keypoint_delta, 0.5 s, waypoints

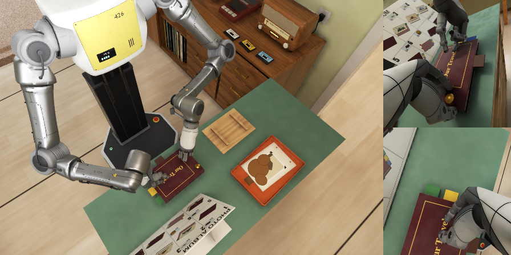R -105 1052 339, 66 70 25, -66 71 -26, 10, tips 16 32 134, 16 70 135, 7 47 81, -11 44 71. L -17 1059 476, -1 100 1, 14 -1 99, 36, tips 14 -25 134, 25 -77 135, 7 -77 135, -10 -43 71. Base. Camera 1108, 1 87 49, 100 -1 0

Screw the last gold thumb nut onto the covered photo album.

R498506499509491504491510498t500501500i496526501m499500499r500500500 L499501500450501473557499521t500500500m500499500r500500500 B500500500
